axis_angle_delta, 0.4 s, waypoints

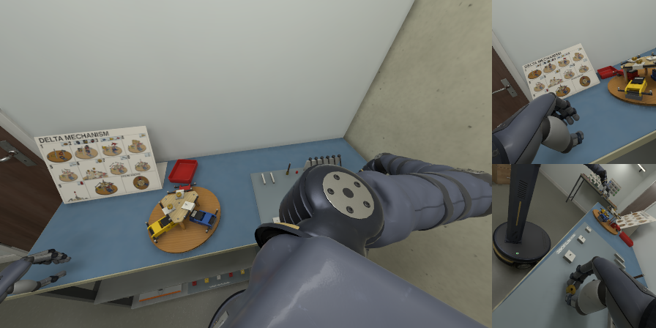R -32 -630 29, 0 0 -100, 65 76 0, 12, tips 15 33 124, 24 60 126, 7 60 125, -10 40 59, -21 40 54. L 612 143 101, -1 -47 -88, -68 65 -34, 20, tips 15 -30 124, 21 -64 126, 4 -64 125, -12 -65 122, -27 -67 110. Base. Head -55 46. Camera 96 -67 660, 40 -57 -72, -82 -57 0

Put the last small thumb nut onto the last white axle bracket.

right position: 5.1 4.4 4.7; rotation: -0.01 0.00 1.00 12.7; gripper: 0.0; thumb: 0.2 1.5 -0.5; index: -0.2 -0.9 -0.3; middle: -0.1 -0.7 -0.2; ring: 0.0 0.2 -0.2; little: 0.0 0.1 -0.2
left position: 0.0 0.0 0.0; gripper: 1.9; thumb: 0.0 0.0 0.0; index: 0.0 0.0 0.0; middle: 0.0 0.0 0.0; ring: 0.0 -0.1 0.0; little: 0.0 -0.1 0.0
base: 0.0 0.0 0.0
